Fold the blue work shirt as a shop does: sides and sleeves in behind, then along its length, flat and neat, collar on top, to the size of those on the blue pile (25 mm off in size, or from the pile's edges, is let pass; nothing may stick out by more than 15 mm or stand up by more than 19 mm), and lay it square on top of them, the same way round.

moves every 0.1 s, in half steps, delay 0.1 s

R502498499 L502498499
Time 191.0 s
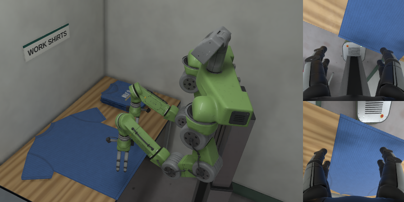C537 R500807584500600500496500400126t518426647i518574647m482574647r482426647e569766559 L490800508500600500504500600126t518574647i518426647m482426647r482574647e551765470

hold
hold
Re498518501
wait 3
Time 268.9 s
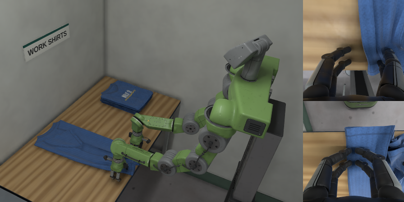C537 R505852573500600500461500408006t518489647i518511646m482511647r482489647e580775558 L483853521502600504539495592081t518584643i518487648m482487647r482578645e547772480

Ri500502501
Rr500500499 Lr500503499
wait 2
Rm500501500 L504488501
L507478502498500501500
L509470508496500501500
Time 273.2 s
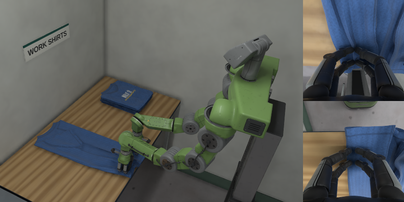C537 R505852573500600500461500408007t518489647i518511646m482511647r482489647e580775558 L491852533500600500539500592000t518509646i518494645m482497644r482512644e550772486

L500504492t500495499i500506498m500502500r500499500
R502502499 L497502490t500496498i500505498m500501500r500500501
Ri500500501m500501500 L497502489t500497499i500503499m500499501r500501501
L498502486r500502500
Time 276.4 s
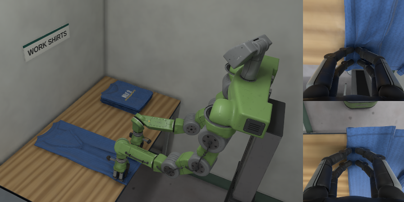C537 R507852572500600500461500408007t518489647i518512647m482512647r482489647e583776557 L488852519500600501538500592000t519510647i518494646m482495646r482518646e553774478

R513502496 L517502493
R513502496 L515502493
R513502496 L515502493
R511502495 L513502494
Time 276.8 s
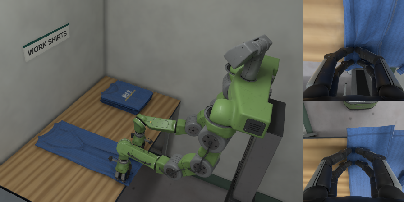C537 R509852571500600500461500408007t518489647i518512647m482512647r482489647e585777557 L490852518499600501538500592000t519510647i518494646m482495646r482518646e555775476

R511504495 L511504495
L509502495
hold
Rm500499500
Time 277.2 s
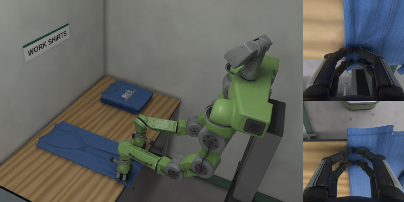C537 R511852570499600500461500408007t518489647i518512647m482512647r482489646e586778557 L492852517499600501538500592000t519510647i518494646m482495646r482518646e557776476

Ri500500501r500499501
hold
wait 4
R508476498500496500500 L506476498498498499500
R513452496500492500500i500501500 L510452497498494499500
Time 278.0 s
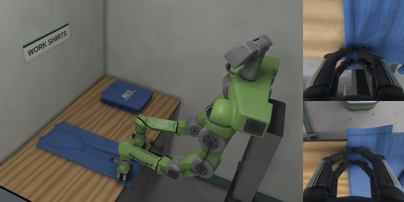C537 R511850570500600500462500407007t518489647i518512647m482511647r482488647e587778556 L492850517500600500538500593000t519510647i518494646m482494646r482518646e557775476

R511452497502490499500i500500499r500500499 L511452497500490500500
R513466494502488499500 L513466496501488502500
R514478492503486503500 L513480496503486503500
R514488492506484505500 L511488497506484505500
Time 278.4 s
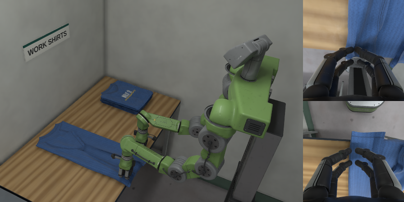C537 R514843569498600502471501404007t518489647i518511646m482511647r482489646e591778555 L494842516498600501530499596000t519510647i518494646m482494646r482517646e561775473

R509494495503488503500 L510494497
Lt500502500i500495501m500495501r500494501
hold
Lm500495500
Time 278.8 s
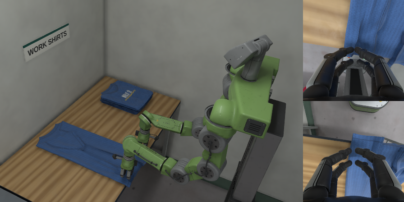C537 R515842569497600503476502403007t518489647i518511646m482511647r482488646e593779555 L496842516497600503525498597003t519510647i518491647m482491647r482514647e562776472

Lt500501500i500498500
hold
hold
hold
R509492495503492503500t500496500i500504500m500505500r500496500 L509494495503490503500t500504500i500496500m500497500r500503500
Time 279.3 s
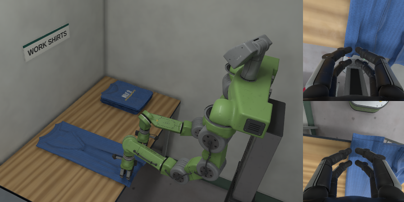C537 R515842569497600503476502403007t518489647i518511646m482511647r482488646e593779555 L495842516497600503525498597006t519511647i518489647m482489646r482512647e562776472

R516488491506484507500t500490500i500510500m500510500r500491500 L514488492506480507500t500509500i500491500m500491500r500509500
R522488489509480508500t500485500i500515500m500515500r500485500 L520488492509478508500t500514500i500486500m500486500r500514500
R526490488508478506500t500483500i500518500m500518500r500482500 L522492491509478508500t500517500i500482500m500482500r500517500
R526492488506478507500t500482500i500519500m500519500r500481500 L522494491508478506500t500518500i500481500m500481500r500519500
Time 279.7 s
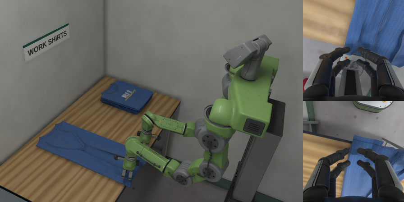C537 R518840567492599507488506401029t518477647i518522646m482521647r482479646e601781553 L498840514492599507512494599026t519522647i518480647m482479646r482521647e570778468

R526494488506478507500t500482500i500519500m500519500r500481500 L522494491506478507500t500518500i500480500m500481500r500519500
R526496488508478506500t500486500i500514500m500515500r500486500 L523496493506476507500t500514500i500485500m500485500r500515500
R526496488509476508500t500492500m500509500r500491500 L523496493508476506500
R526496488509476508500 L524496491509476508500
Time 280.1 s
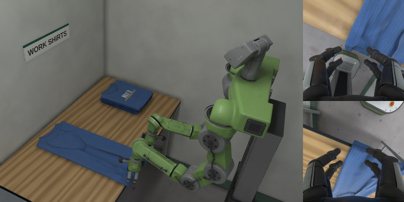C537 R523839565486598510505511401069t518457647i518542647m482542647r482458646e610782551 L503839513485598510494489599068t519542647i518459647m482459647r482541647e577780463

R528496488507476508500 L524496491509476508500
R528496488507476508500 L525496493509476508500
R526498488508476506500 L523496493507476508500
R522500489508474506500 L521498494507476508500
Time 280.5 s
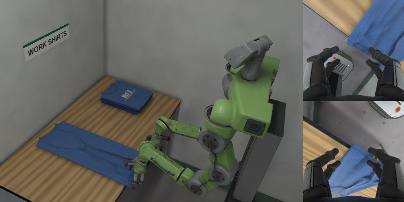C537 R529838562477597513522518404072t518456647i518544647m482544647r482456646e621783550 L508838511477597513477482596072t519544647i518456647m482456647r482543647e585780457

R520500490509474508500 L521500494509474508500
R520500492509476510500 L519500494511474507500
R519500492511476509500 L517498495511476507500
R514500492516478510500 L515500495514480511500
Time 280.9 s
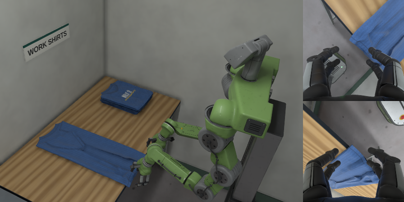C537 R533838560469594514539526412072t518456647i518544647m482544647r482456646e630783550 L511838510469594514460474588072t519544647i518456647m482456647r482544647e592781452

R512502492518482511500 L515504495518482511500
R514504492518482511500 L515506495520482511500
R514508492518482511500 L513506496521482513500
R512510492519484513500 L513508496521484513500
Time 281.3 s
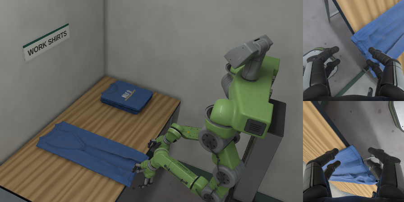C537 R535838559459589521549541423072t518456647i518544647m482544647r482456646e638782552 L514838509459589521451459577072t519544647i518456647m482456647r482544647e599780445

R511510495519484513500 L513512496521484513500
R511512495521482513500 L514514498519484513500
R510514493520482511500 L512514498518482511500
R510516493518482511500 L511514497520482511500
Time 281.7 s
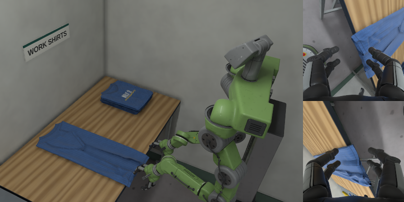C537 R537841557448581528554556437072t518456647i518544647m482544647r482456646e645781555 L516841509448581527446444563072t519544647i518456647m482456647r482544647e604779438

R509516495518484511500 L510516499521484513500
R509516495518484511500 L510516499518484511500
R507516494518484511500 L510516499518484511500
R505516496518484511500 L508516500518484511500
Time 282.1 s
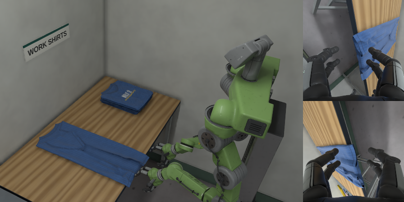C537 R538844556438572532555569453072t518456647i518544647m482544647r482456646e648780560 L518844509438572531444432547072t519544647i518456647m482456647r482544647e605778432

R505516496518484511500 L506516500518484511500
R503516497516484512500 L504516501517484509500
R503516497516484510500 L504518501517484509500
R501514498516488512500 L503516503516488512500
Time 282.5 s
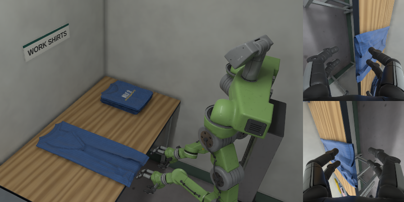C537 R539847556429562533554578469072t518456647i518544647m482544647r482456646e650780562 L519847509428562532446422531072t519544647i518456647m482456647r482544647e602779429

R499516498515492514500 L502516501515490514500
R498518499512494517500 L499516502513494517500
R496516499508498520500 L497516505510498520500
R494516500508500520500 L495516506508500520500
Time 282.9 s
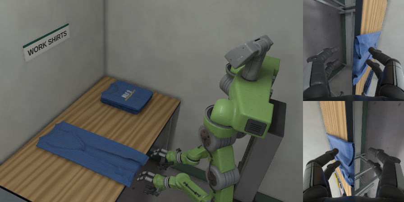C537 R538851555420550534546587481072t518456647i518544647m482544647r482456646e647782564 L519851510420550533454413519072t519544647i518456647m482456647r482544647e597781429

R492518500508500519500 L493516506508500520500
R490518501508500519500 L491518505508500519500
R490518501508500519500 L491518505508500519500
R489516503507500517500 L491518505507500517500
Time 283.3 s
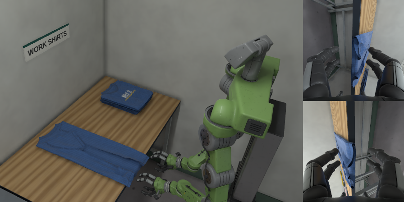C537 R536854555414535537532594486072t518456647i518544647m482544647r482456646e641784562 L517854511414535536468406514072t519544647i518456647m482456647r482544647e593783434

R490514503507500515500 L492514507507500515500
R494508502503500510500 L495508506505500509500
R498502501501500504500
R502500499
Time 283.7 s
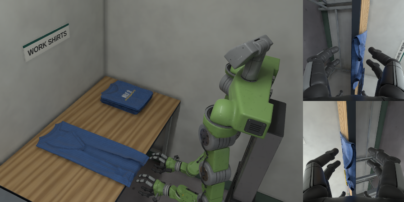C537 R534856556411526538524597490072t518456647i518544647m482544647r482456646e637786559 L516857512411526538476403510072t519544647i518456647m482456647r482544647e591785439

hold
hold
hold
hold
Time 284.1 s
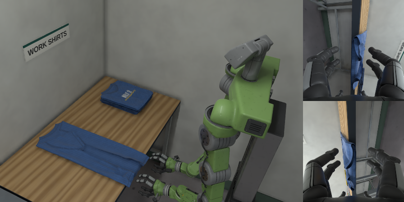C537 R534856556411526538523597490072t518456647i518544647m482544647r482456646e637786560 L516856512411526538476403510072t519544647i518456647m482456647r482544647e591785439

R498500501 L500500500
L498500501
hold
L500500500
hold
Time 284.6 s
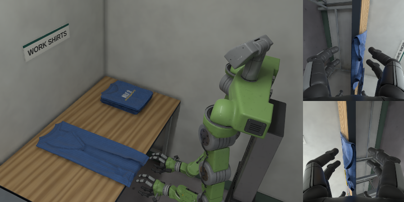C537 R534856556411526538524597490072t518456647i518544647m482544647r482456646e637786559 L516857512411526538476403510072t519544647i518456647m482456647r482544647e591785439

hold
R498500501501500502500 L500500500501500502500
R496502501501500504500 L496500501502500506500
R494502502504500505500 L492502502502500508500
R490502503505500509500 L490502503502500508500
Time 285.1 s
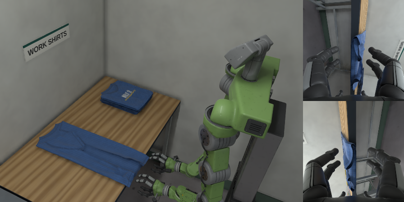C537 R533857556410523538521597491072t518456647i518544647m482544647r482456646e635786558 L515857513410522538479403509072t519544647i518456647m482456647r482544647e591786441

R487504506505500509500 L489502503503500510500
R485502505503500510500 L485502505505500511500
R481502506503500511500 L481502506505500511500
R480502508505500511500 L479502506503498511500
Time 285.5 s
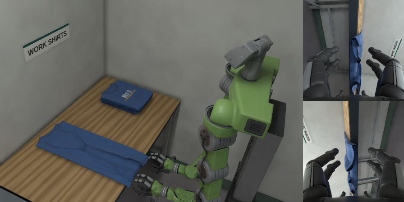C537 R530857557409514538513599494072t518456647i518544647m482544647r482456646e629787554 L511857514409514539487401505072t519544647i518456647m482456647r482544647e589787448

R480502508505500509500 L480500508503498510500
R479500506502500508500 L480500508502500508500
R478500509502500506500 L477500507504500505500
R478500509501500504500 L477498507504500505500
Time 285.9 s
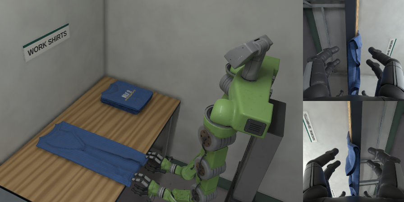C537 R525857559408508539507600497072t518456647i518544647m482544647r482456646e621788550 L506857516408507539493400503072t519544647i518456647m482456647r482544647e585788456

R481498508501500504500 L480498508501500504500
R485498505 L485498507501500502500
R490498503 L493498504
L498500501
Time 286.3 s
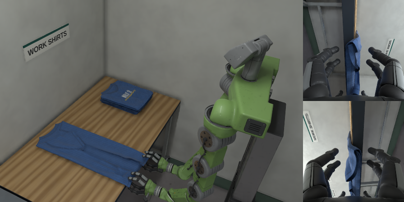C537 R521857561408506538505600497072t518456647i518544647m482544647r482456646e617788549 L503857517408505539495400502072t519544647i518456647m482456647r482544647e583788460

hold
hold
hold
hold
Rt500505500i500495500m500495500r500505500 L502498499t500496500i500505500m500505500r500496500
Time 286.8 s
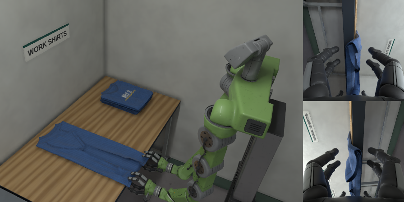C537 R521857561408506539505600497072t518456647i518544647m482544647r482456646e617788549 L503857517408505539495400502072t519544647i518456647m482456647r482544647e583788460

R502498499502500501500
Rt500505500i500495500r500505500 L502498499t500496500m500505500r500495500
R502496499t500505500i500495500m500495500r500505500 L502496499t500495500i500505500m500505500r500495500
R502496499t500505500i500495500m500495500r500505500 Lt500495500i500505500m500505500r500495500
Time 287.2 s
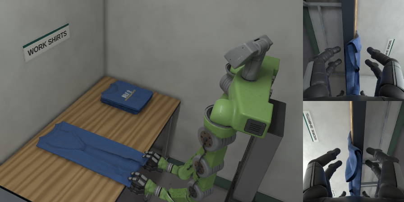C537 R521857561408505539505600498062t518461647i518539647m482539647r482461646e617788549 L503856517408505539495400502062t519540647i518461647m482461647r482539647e583788459

R502496499t500505500i500495500m500495500r500505500 L502496499t500495500i500505500m500505500r500495500
R502496499t500505500i500495500m500495500r500505500 L502494499t500495500i500505500m500505500r500495500
R502496499t500505500i500495500m500495500r500505500 Lt500494500i500505500m500505500r500494500
R502496499t500505500i500495500m500495500r500505500 Lt500494500i500505500m500505500r500494500
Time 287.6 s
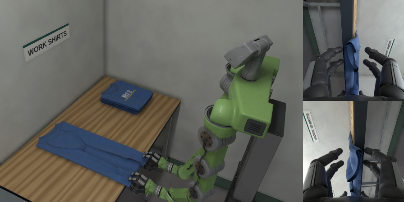C537 R521856561408505539505600498050t518468647i518533647m482533647r482467646e618788549 L503856517408505539495400502050t519533647i518467647m482467647r482533647e584788458

Rt500505500i500495500m500495500r500505500 L502498499t500494500i500506500m500505500r500494500
R502498499501502502500t500505500i500495500m500494500r500505500 Lt500494500i500506500m500505500r500494500
Rt500506500i500495500m500494500r500505500 Lt500494500i500506500m500505500r500494500
R500498500500500500500t500506500i500495500m500494500r500505500 Lt500494500i500506500m500505500r500494500
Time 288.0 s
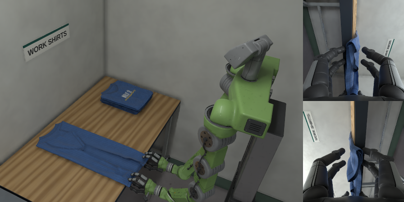C537 R521856561408504540504600499038t518474647i518527647m482527647r482472647e617788549 L503856517408505539495400502036t519526647i518473647m482472647r482526647e584788458

Rt500506500i500495500m500494500r500505500 Lt500494500i500506500m500505500r500494500
R502500499t500506500i500495500m500494500r500505500 Lt500494500i500506500m500505500r500494500
Rt500506500i500495500m500494500r500505500 Lt500494500i500506500m500505500r500494500
Rt500506500i500495500m500494500r500505500 Lt500494500i500506500m500505500r500494500
